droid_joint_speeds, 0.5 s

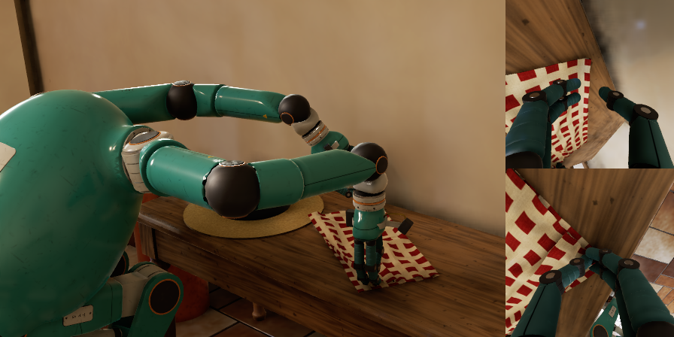R joints -35 78 74 107 -85 83 -21, 369 -590 483, 0 0 -100, -94 -34 0, 0, tips 0 -5 146, 12 3 146, -12 5 148. L joints 143 2 -80 49 -108 56 47, 629 -345 533, 39 -47 -79, 67 -45 60, 25, tips 0 21 145, 12 -20 146, -12 -21 146. Torso joints 18. Camera -741 -1545 1243, 62 71 -34, 73 -68 -8

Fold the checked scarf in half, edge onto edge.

[0.00, 0.00, 0.00, 0.00, 0.00, 0.00, 0.00, 1.00, 0.000, 0.000, 0.000, 0.000, 0.000, 0.000, 0.000, 0.000, 0.000, 0.08, 0.04, 0.07, 0.11, 0.29, 0.52, 0.08, 0.80, 0.000, 0.000, 0.001, 0.000, -0.001, 0.001, 0.000, -0.001, 0.001, 0.000]
